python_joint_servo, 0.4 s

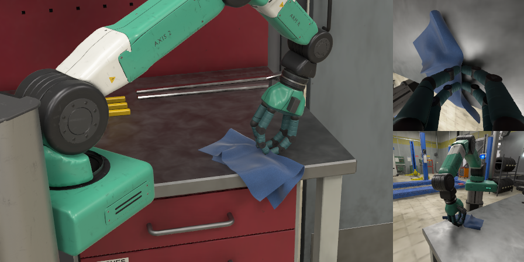R joints 15 61 72 10 70 19, 564 -95 899, -31 26 -91, 70 -59 -41, 0, tips 18 -3 146, 18 12 145, -18 13 145, -18 -2 145. Torso joints 858. Camera -613 -727 1533, 75 52 -41, 56 -83 -3
arm.servo_j([0.269, 1.061, 1.253, 0.180, 1.218, 0.336])
arm.gripper.move(0.000)
arm.move_thumb(0.018, -0.003, 0.146)
arm.move_index(0.018, 0.012, 0.145)
arm.move_middle(-0.018, 0.013, 0.145)
arm.move_ring(-0.018, -0.002, 0.145)
torso.move(0.858)

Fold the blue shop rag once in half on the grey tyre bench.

arm.servo_j([0.226, 1.091, 1.180, 0.092, 1.281, 0.179])
arm.move_thumb(0.018, 0.020, 0.132)
arm.move_index(0.018, -0.020, 0.126)
arm.move_middle(-0.018, -0.019, 0.127)
arm.move_ring(-0.018, 0.028, 0.124)
